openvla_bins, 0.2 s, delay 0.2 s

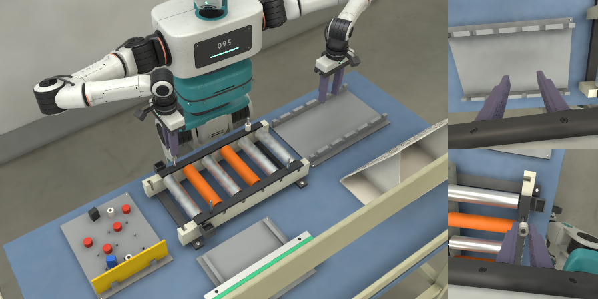R -160 -4 1489, 2 68 74, -55 -61 58, 19. L 351 -183 1634, 2 67 74, -79 47 -40, 52. Base. Camera 1248, -2 -68 -74

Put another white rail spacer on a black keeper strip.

128 131 131 128 128 128 20 128 128 128 128 128 128 102 128 128 128
